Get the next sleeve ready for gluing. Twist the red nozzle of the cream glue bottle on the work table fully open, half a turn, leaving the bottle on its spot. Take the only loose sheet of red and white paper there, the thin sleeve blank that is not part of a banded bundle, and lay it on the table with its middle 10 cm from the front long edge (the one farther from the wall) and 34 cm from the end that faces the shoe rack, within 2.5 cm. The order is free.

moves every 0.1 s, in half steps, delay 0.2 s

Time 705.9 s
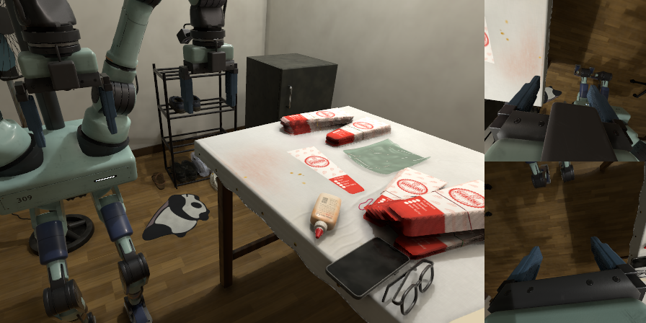C529 R434554365500600500585500553094e365506393 L483557416500600500415500447094e438495475

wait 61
R500502500e498490498 L500502500e500490500
Re496482499 Le502484500
Re495472497 Le502476500
Re495466495 Le502470498
Re495462495 Le503464497
Re494456493 Le503458497
Re494450493 L500502500e505454497
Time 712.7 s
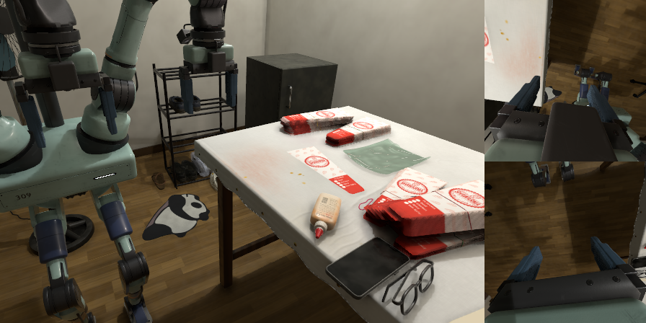C529 R434554365500600500585500553094e365503392 L483557416500600500415500447094e438492475

R500502500e496446491 Le507450494
Re496442491 Le508446492
Re497440488 Le508444490
Re499438488 Le510442490
Re501436487 Le512440487
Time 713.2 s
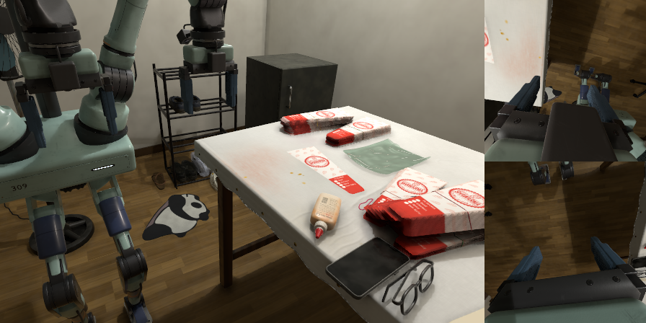C529 R434554365500600500585500553094e364494391 L483558416500600500415500447094e439484474

Re503434487 Le513438487
Re505432485 Le515438484
Re508430482 Le517436482
Re510428479 L500500500e518434480
Re514426479 Le522434477
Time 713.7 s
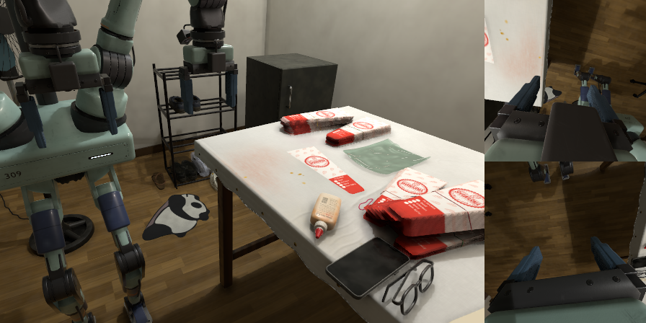C529 R434554365500600500585500553094e364482389 L483558416500600500415500447094e441473472

Re516428478 Le522436477
R500500500e516436478 Le522444477
R500498500e514446480 L500498500e518452480
Re513456483 L500498500e515462482
Le512470487
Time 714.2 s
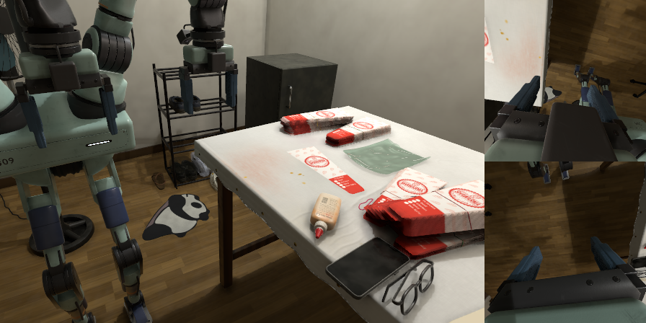C529 R434554365500600500585500553094e367469385 L483558416500600500415500447094e445461468

hold
R500498498 L500498500
hold
hold
R500496500
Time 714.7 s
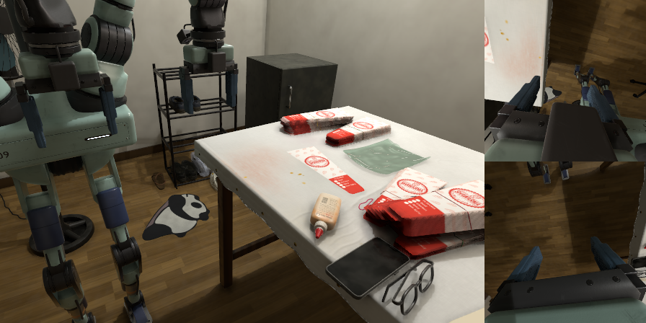C529 R434554365500600500585500553094e369463382 L483558416500600500415500447094e447456465

hold
hold
hold
hold
R502500502500500500496 L504502499500502500500
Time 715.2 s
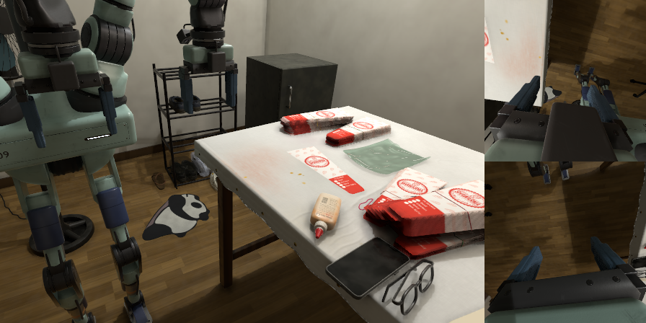C529 R434554365500600500585500553094e368463382 L483557416500600500415500447094e447456465

R509502504503500497500 L519510492500508500500
R518506508507500494493 L539524483500516498496
R530510514510500490500 L570542472500530498500
R541514520513500485492 L596558462499542496500
R548518524517500482500 L615570456501550496500
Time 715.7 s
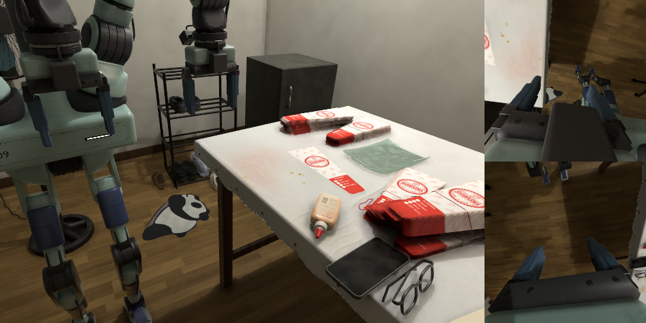C529 R435554366501600501585499553083e369463382 L485559415500600500414500450090e448457464

R551518526518502482492 L625574452501554494495
R553520527520502481500 L626576450501554494500
R553518527520502481492 L628578449499554494500
R553518527520500481500 L628578449499554494500
R553518527520500481493 L628578449499556494495
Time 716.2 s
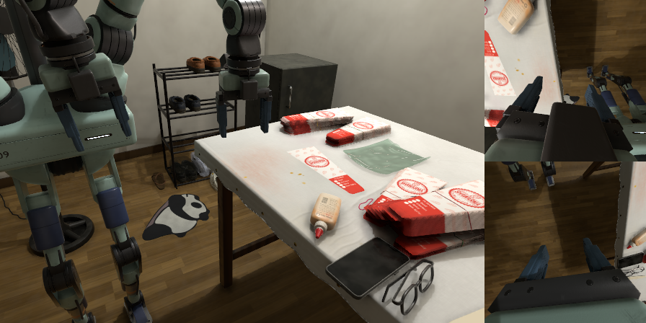C529 R443557370511599511584485552067e371466379 L504570407502600500403502477085e462467451

R553518527520500479500 L626578450498556492500
R553518527520500479492 L626578450498556492500
R553518527520502479500 L626578450498556492500
R551518526518502482496 L624576450499554494496
R546514523517502484500 L609566457499548494500
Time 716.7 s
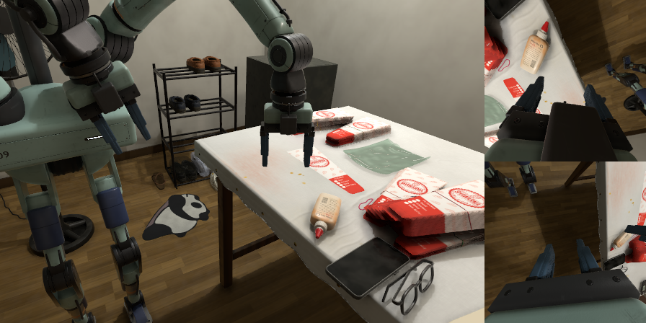C529 R453561375523594524581468548044e374471374 L528585398505600499401505512080e477487441

R536512517513500487500 L589554466499538496500e533634462
R525506511 L556534477499524496500e519592475
R511504506505500495500 L532518487e509552486
L513508495500506498500
hold
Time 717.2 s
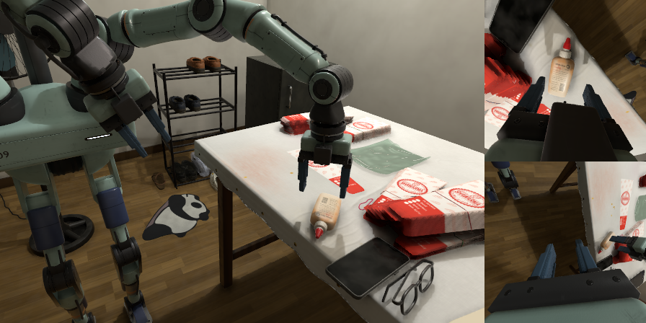C529 R461563379532589533578456544040e377476370 L547597391507600496409508540076e485513433

hold
hold
L502500498
L502506498
L502518498
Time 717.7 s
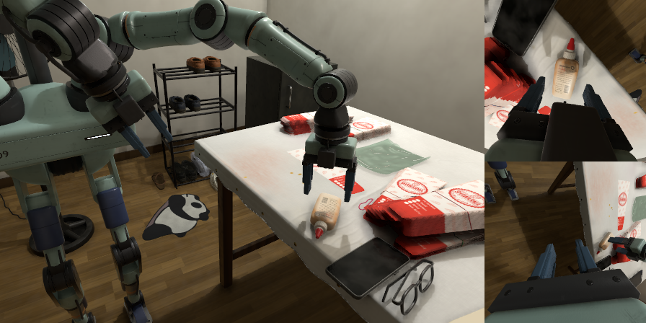C529 R461564380533588534578454543040e377476369 L549598390508600496410509543076e486515433

L502538498500498500500
L503562497
L503576495
L503574495
L503560497
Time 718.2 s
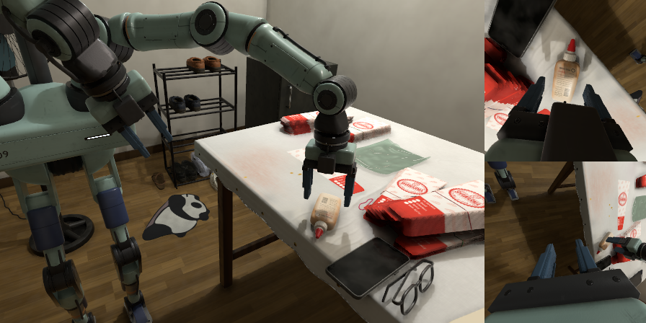C529 R461564380533588534578454543040e377476369 L549602390508600496410509542076e486519432

L502538498
hold
hold
hold
L500500500500500500474
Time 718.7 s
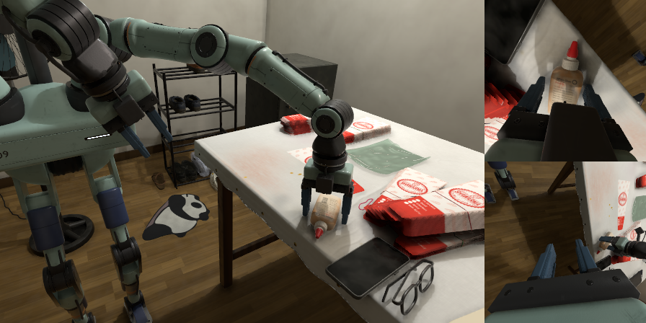C529 R461564380533588534578454543040e377476369 L549612389508600496410509542076e486529430

hold
hold
hold
R502500502
R514504509505500495500 L500488500
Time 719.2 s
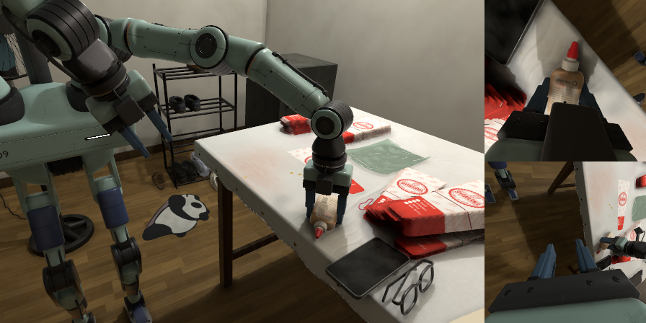C529 R461564380533588534578454543040e377476369 L549613389508600496410509542056e486529430

R533512519510500490500 L500472502
R561522534520500479500 L487454517495504503500
R586532549529500473500 L469442537489512506500
R605536559535502466500 L448438563482520512500
R615538565539502463500 L430438581477526517500
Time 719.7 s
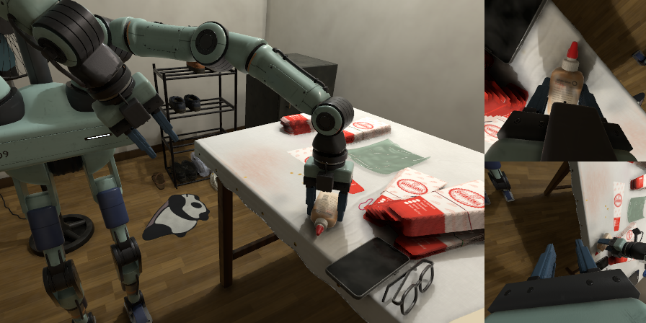C529 R465565382536585537576450542040e378479368 L549610389508600496410509542056e486526431

R619538566540502460500 L418442594474530520500
R619538566540502460500 L413442599472532521500
R619538564540504460500 L412444601470532521500
R619536564540504460500 L411444599470532521500
R605532557537504463500 L421450589473530518500
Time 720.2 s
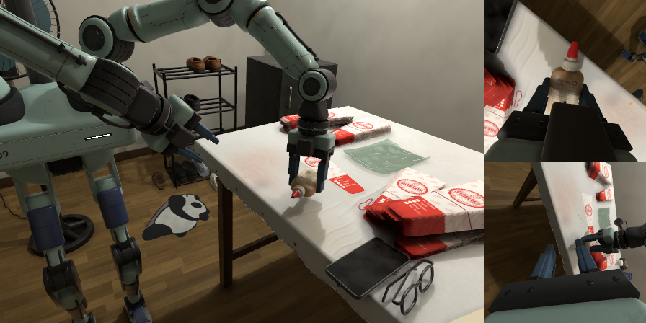C529 R485572393553565555562426527040e387500360 L538599403497598482416507554056e488503451

R588526544530504469500 L434456574479526515500
R557518528520502479500 L456470551486518511500
R532510515512502487500 L473482528
hold
hold
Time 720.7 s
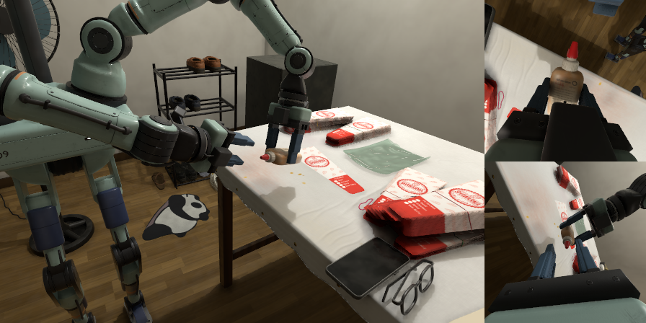C529 R504578403565539565545411508040e396527361 L524590419482593469426508567056e484492471

R502502502
hold
hold
hold
hold
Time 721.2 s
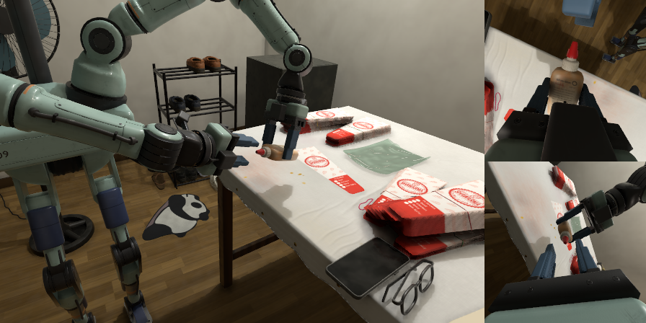C529 R506578404566535566542410506040e397530362 L522590421480592468427508568056e483491473

hold
hold
hold
hold
hold
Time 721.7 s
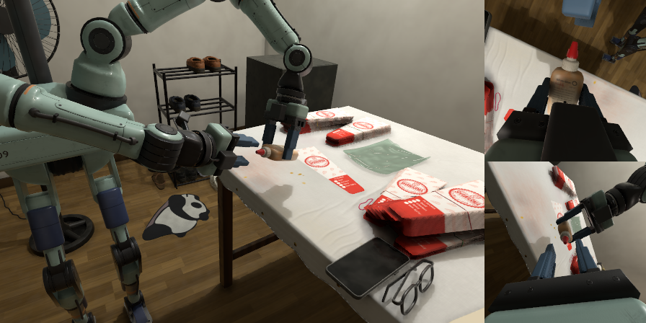C529 R506578404566535566542410506040e397531362 L522590421480592468427508568056e483491473

R506502507500500500497
R514508515500500500491
R526514527
R534518535500500500497
R534520535
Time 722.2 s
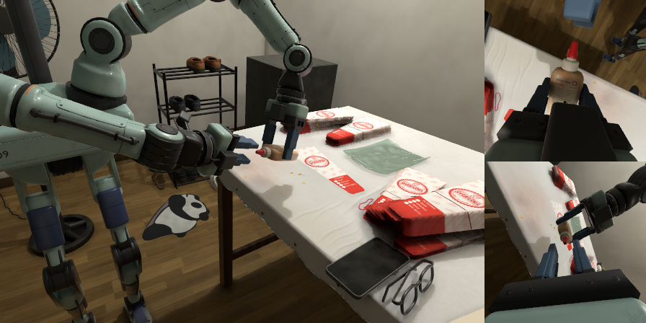C529 R506579405566535566542410506031e397531362 L522590421480592468427508568056e483491473

R529516530
R519512520
hold
hold
R502500502502500500472
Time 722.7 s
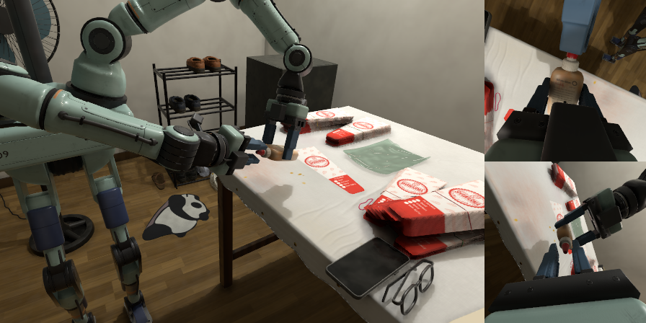C529 R512582411566535566542410506028e403534369 L522590421480592468427508568056e483491473

hold
hold
R500500500500500500500
R500500500495498495500 L500500500498500500500
R500500500469484470500
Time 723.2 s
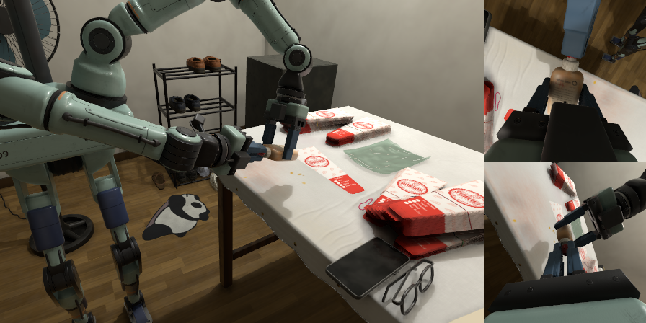C529 R512582411566535566542410505013e403535370 L522590421480593468427508568056e483491473

R500500500440468440500
R500500500416454414500
R500500500402448401500
R500498500397446396500
R500498500395444394500
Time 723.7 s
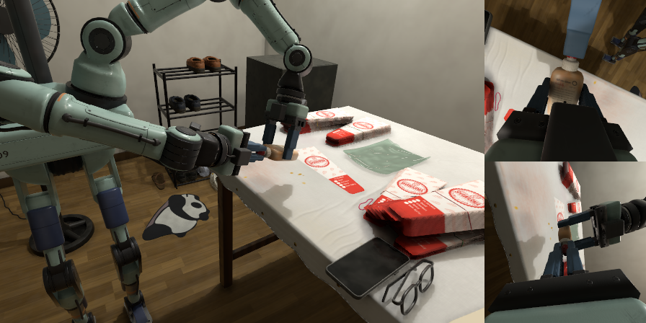C529 R512582411566535566520407530012e403536369 L522590421480592467427508568056e483491473

R500498500395444394500
R500498500395444394500
R500498500395444394500
R500498500395444394500
R500498502394444392500
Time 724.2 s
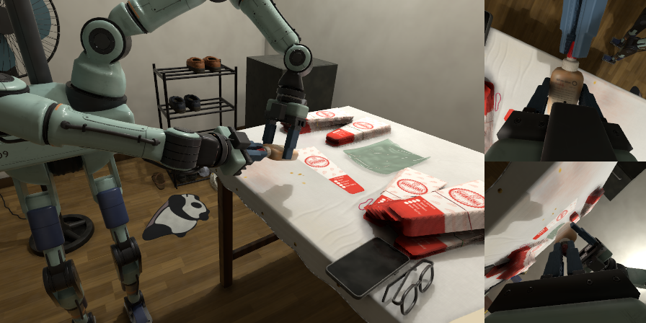C529 R512582411566535566450456574012e401542369 L522589421479592467427508568056e484491473

R500500502394444392500
R500500502394444392500
R498500502395444394500
R498500500395444394500
R498500502398446400500
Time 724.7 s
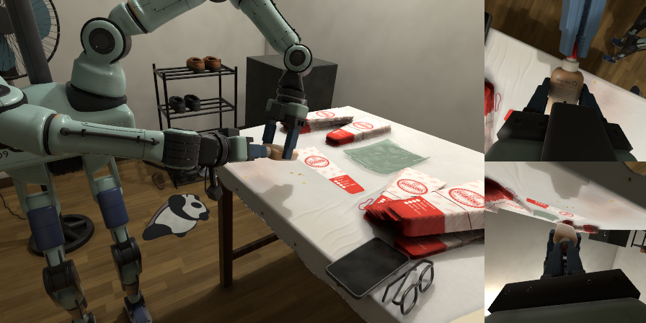C529 R513582411566535566427547549012e400547369 L522590421479592467428508569056e483492473

R498500502424460423500
hold
R498500502479488478500
hold
hold
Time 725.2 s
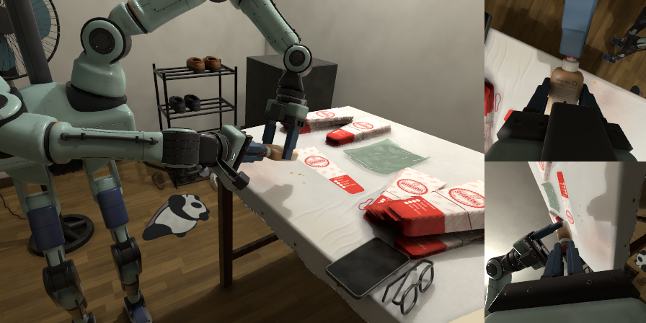C529 R513582411567535566463592488012e399551369 L522590421479592467428508569056e484492473

hold
hold
hold
R498500502500498500528
hold
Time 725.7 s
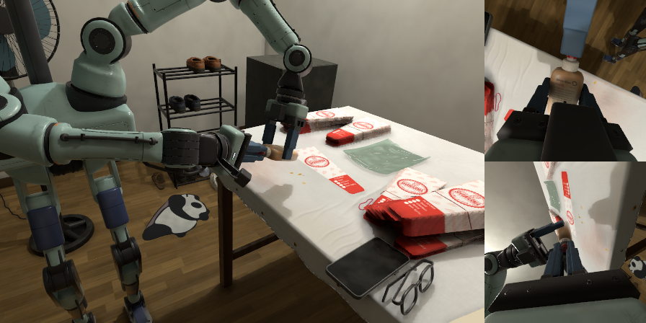C529 R513582411567535566467593484012e399551369 L522590421480592467428509568056e483491473

hold
hold
hold
R479490480e478504474
R452476451
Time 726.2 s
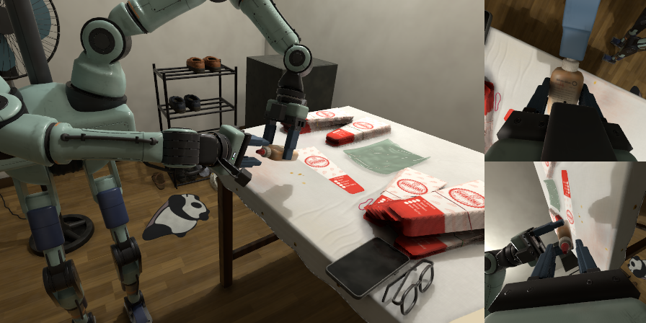C529 R513582411566535566467593484040e399551370 L522590421480592467427508568056e484491473

R426460424 L510504490503498497500
R410452409 L523512472509492494500
R412456415 L544526447516484490500
R425464429 L564540427521476485500
R446476450 L578550407527470482500
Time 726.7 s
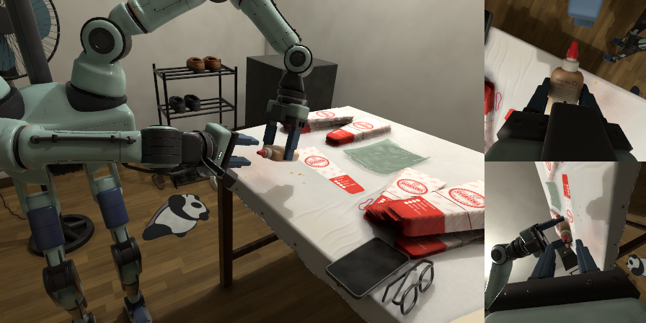C529 R504577403567535566467593484040e391550360 L523590419481593468427508568056e484492472

R469486472 L586554397528468477500
L591554394530466477500
L591554394530466477500
L583556402528468479500
L568558417524474480500
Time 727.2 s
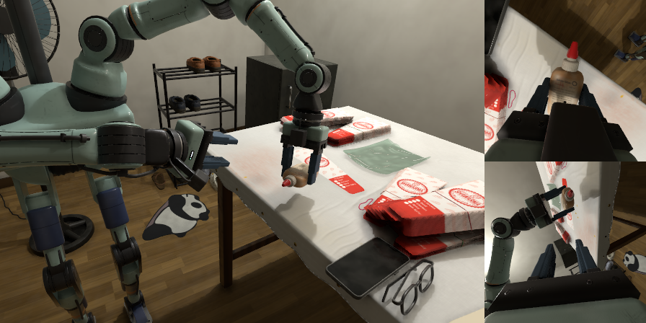C529 R494573393566535566467593484040e381548351 L537599404495598481417506555056e488502453

L546556441517482486500
L527550465
L513538485505494495500
L505526495502498498514
hold
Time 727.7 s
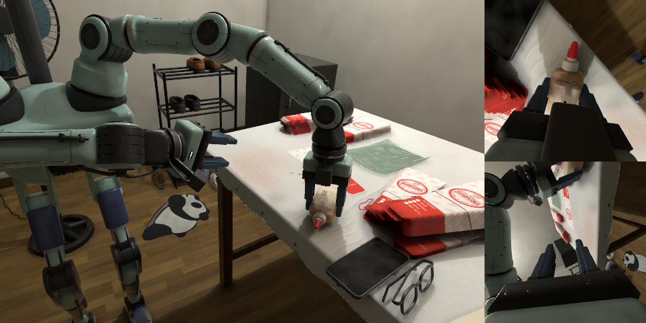C529 R494572393566535566467593484040e381548351 L549609390507600496410508542056e486524431

hold
hold
R500500500
hold
hold
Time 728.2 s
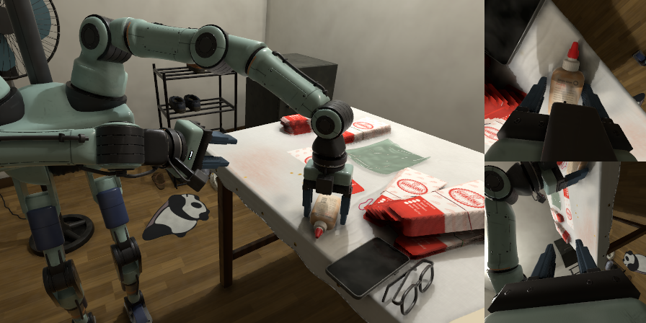C529 R494572393566535566467593484040e381548351 L549612389508600496410509542070e486529430

hold
hold
hold
hold
hold
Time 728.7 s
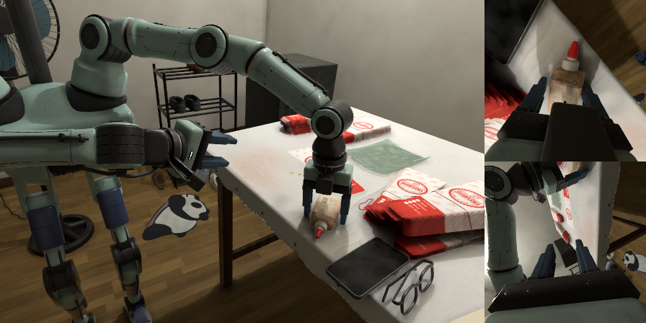C529 R494572393566535566467593484040e381548351 L549612389508600496410509542070e486529430

hold
hold
hold
hold
hold
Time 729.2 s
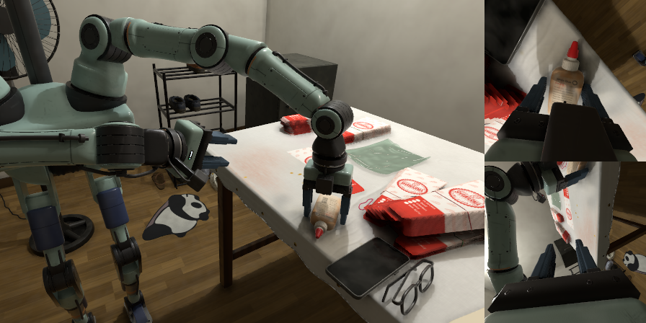C529 R494572393566535566467593484040e381548351 L549612389508600496410509542070e486529430

hold
hold
hold
hold
hold
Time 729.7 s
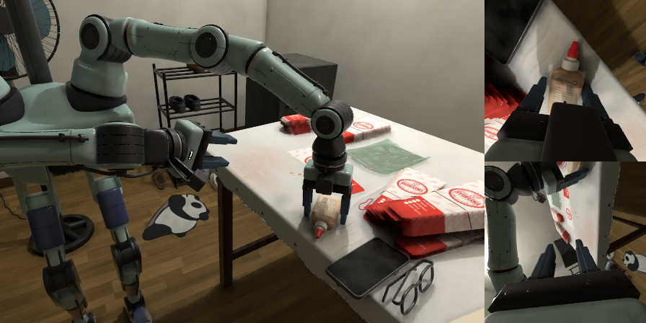C529 R494572393566535566467593484040e381548351 L549612389508600496410509542070e486529430

hold
hold
hold
hold
hold
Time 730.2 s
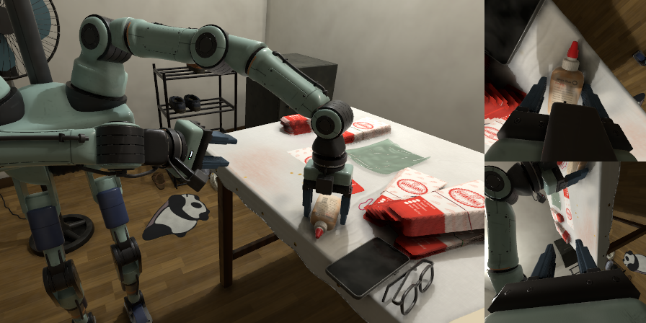C529 R494572393566535566467593484040e381548351 L549612389508600496410509542070e486529430

hold
hold
hold
hold
hold
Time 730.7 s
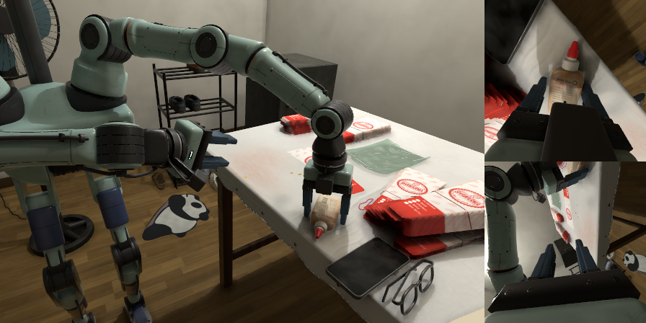C529 R494572393566535566467593484040e381548351 L549612389508600496410509542070e486529430

hold
hold
hold
hold
hold
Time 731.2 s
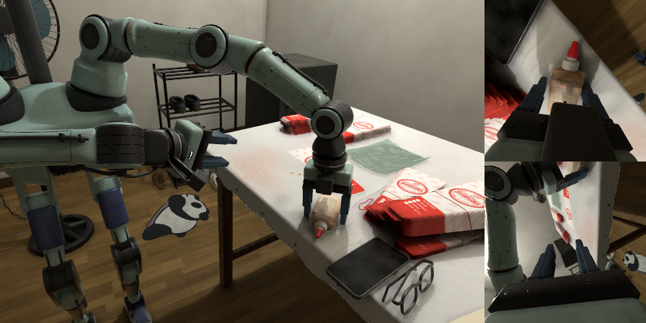C529 R494572393566535566467593484040e381548351 L549612389508600496410509542070e486529430

hold
hold
hold
hold
hold
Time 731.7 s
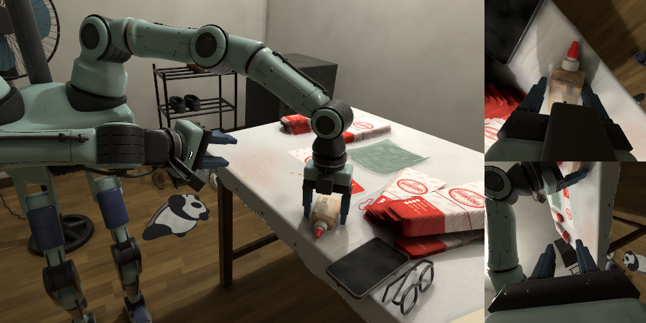C529 R494572393566535566467593484040e381548351 L549612389508600496410509542070e486529430

hold
hold
hold
L500478500
L500456502500498500505
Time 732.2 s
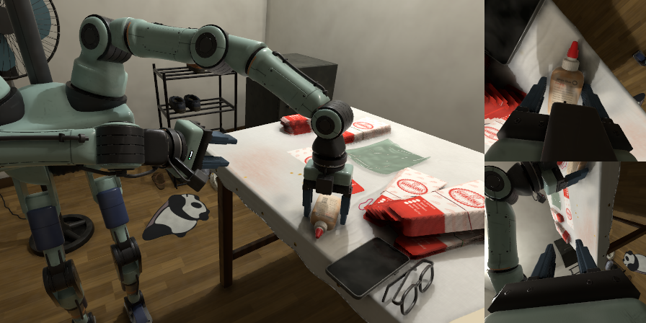C529 R494572393566535566467593484040e381548351 L549612389508600496410509542070e486529430

L503430516498494500500
L508422537496486501500
L516436570493474504500
L524458599491462504505
L529480621487454507500
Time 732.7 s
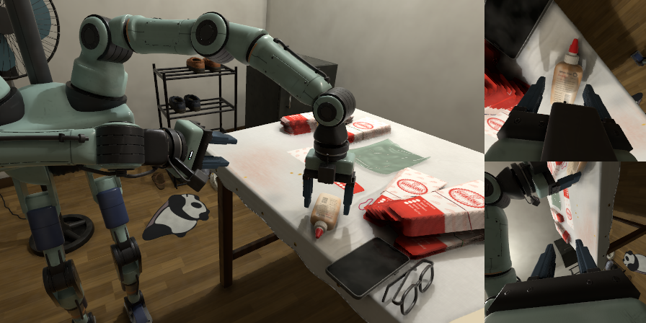C529 R494572393566535566467593484040e381548351 L550605391508600496409509539075e486521432

L531490630487450507504
L532494634485448507500
L532494634485448507504
L534496634485448507500
L534494634487448507504
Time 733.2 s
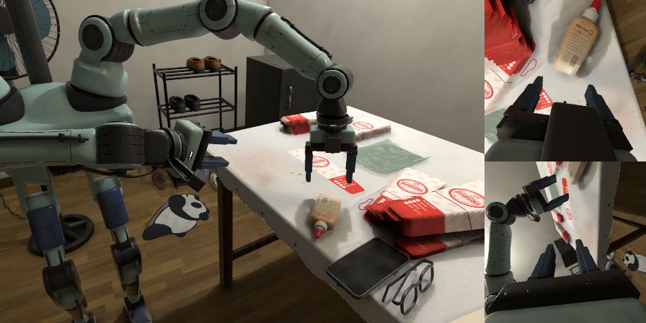C529 R494572393566535566467593484040e381548351 L555599411506599491401508513084e489511447

L534496634487448507500
L533494632487450505500
L530496616489456505500
L523496593491464504500
L515498560
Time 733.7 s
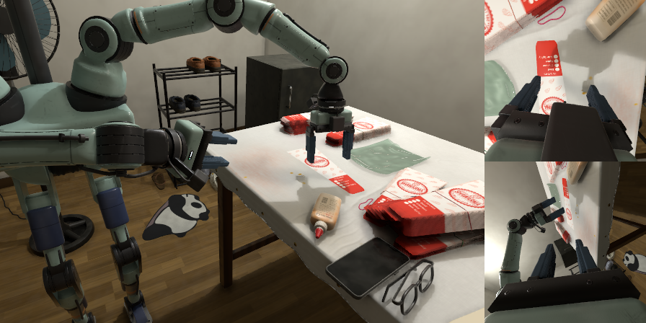C529 R494572393566535566467593484040e381548351 L561598436506598484402503479092e491510462

L507498533496488501500
hold
L501500506
hold
hold
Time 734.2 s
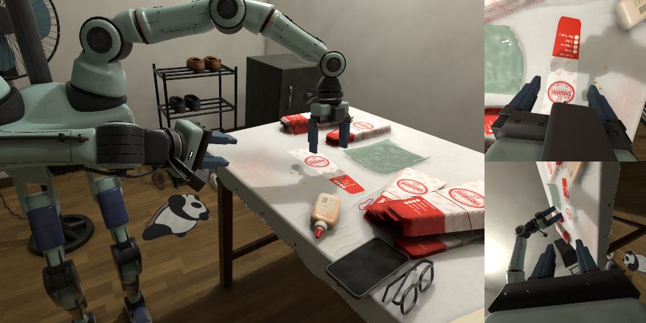C529 R494572393566535566467593484040e381548351 L564598448508598480407500464092e491511468

hold
L500516500
L502534500
L502564502
L505582503
